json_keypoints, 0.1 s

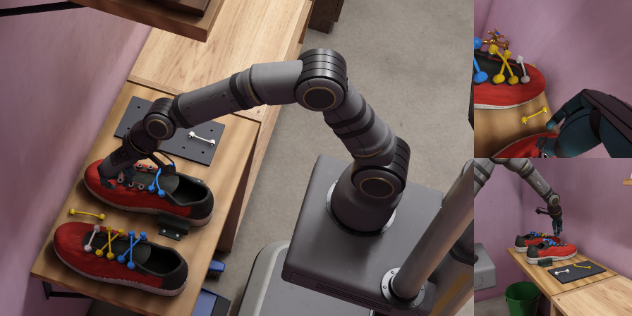R 549 136 105, -6 -6 -100, 84 53 -8, 7, tips 13 26 104, 13 53 105, 5 37 62. Base. Camera 217 901 1515, 7 -54 -84, -95 -30 11
{"arm": {"points": [556.2, 143.6, 224.9, 537.5, 129.2, 106.5, 560.1, 143.5, 104.3], "thumb": [12.8, 25.6, 104.2], "index": [12.7, 53.2, 105.2], "middle": [5.3, 36.8, 62.2]}, "base": [0.0, 0.0, 0.000]}

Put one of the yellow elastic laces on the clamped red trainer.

{"arm": {"points": [571.7, 158.8, 211.4, 562.4, 143.6, 92.0, 575.8, 166.9, 91.0], "thumb": [12.8, 25.3, 104.1], "index": [12.6, 53.2, 105.2], "middle": [5.3, 36.8, 61.7]}, "base": [0.0, -0.1, -0.001]}
